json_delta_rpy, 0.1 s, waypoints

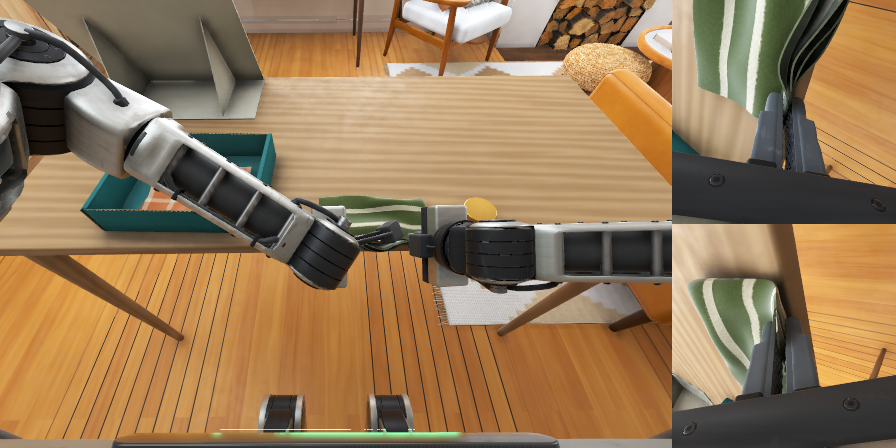R 389 -140 24, 57 15 -81, -81 -2 -58, 5. L 387 5 24, 58 -4 -82, -82 -2 -58, 4. Base. Head 0 54. Camera 113 0 462, 58 0 -81, 0 -100 0

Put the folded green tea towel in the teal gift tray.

{"right": {"position": {"x": -3.4, "y": -0.2, "z": -2.0}, "rotation": {"roll": -0.2, "pitch": 0.0, "yaw": 0.0}, "grip": 0.02}, "left": {"position": {"x": -2.7, "y": 0.1, "z": -1.1}, "rotation": {"roll": 0.1, "pitch": -0.7, "yaw": 0.0}, "grip": 0.03}, "base": {"forward": 0.3, "left": 0.1, "turn_left": 0.0}, "head": {"pan": 0.1, "tilt": 0.0}}
